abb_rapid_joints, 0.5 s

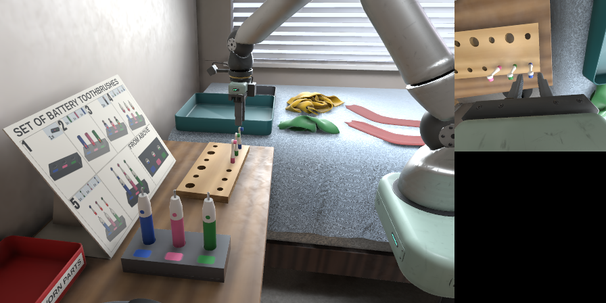R joints 20 31 -12 97 7 53 -31, 508 -259 119, 0 0 -100, -7 -100 0, 30. Torso joints 469. Base. Camera 386 698 467, 15 -89 -43, -99 -16 -1
MoveAbsJ [19.9,30.8,-12.0,96.7,7.5,53.2,-30.7], vmax, fine, tool0;
g_MoveTo 29.9;
Set_torso [469.2];
Set_base [0.0,0.0,0.0];

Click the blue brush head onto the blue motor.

MoveAbsJ [20.6,34.6,-11.2,98.3,8.4,47.8,-31.4], vmax, fine, tool0;
Set_base [0.0,0.2,0.0];
